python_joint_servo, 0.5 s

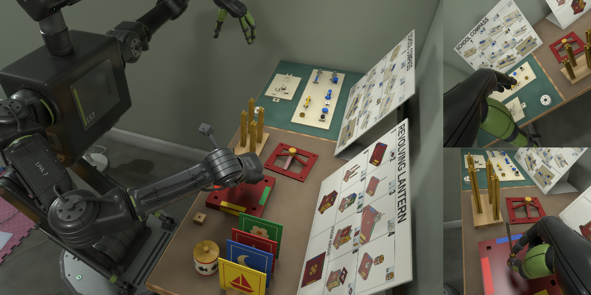R joints 79 29 -78 79 109 -59 -2, 510 -1 858, -37 28 -88, 60 80 0, 0, tips 15 36 125, 16 58 126, 6 44 68, -10 41 61, -22 40 55. L joints 5 93 38 120 95 -94 32, 351 384 1057, 0 0 -100, -100 0 0, 96, tips 15 12 123, 21 -106 124, 4 -106 125, -13 -107 122, -28 -104 102. Torso joints 293. Base. Camera 747 -643 1540, -30 70 -65, 92 38 -2
right.servo_j([1.383, 0.504, -1.355, 1.381, 1.897, -1.038, -0.038])
right.gripper.move(0.000)
right.move_thumb(0.015, 0.036, 0.125)
right.move_index(0.016, 0.058, 0.126)
right.move_middle(0.006, 0.044, 0.068)
right.move_ring(-0.010, 0.041, 0.061)
right.move_little(-0.022, 0.040, 0.055)
left.servo_j([0.089, 1.618, 0.668, 2.100, 1.662, -1.645, 0.559])
left.gripper.move(0.096)
left.move_thumb(0.015, 0.012, 0.123)
left.move_index(0.021, -0.106, 0.124)
left.move_middle(0.004, -0.106, 0.125)
left.move_ring(-0.013, -0.107, 0.122)
left.move_little(-0.028, -0.104, 0.102)
torso.move(0.293)
base.move(0.000, 0.000, 0.000)

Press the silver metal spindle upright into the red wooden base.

right.servo_j([1.328, 0.612, -1.369, 1.525, 1.795, -0.809, 0.318])
right.move_thumb(0.015, 0.042, 0.123)
right.move_index(0.017, 0.053, 0.124)
right.move_middle(0.006, 0.043, 0.069)
right.move_little(-0.021, 0.040, 0.055)
left.servo_j([0.089, 1.617, 0.668, 2.100, 1.662, -1.646, 0.559])
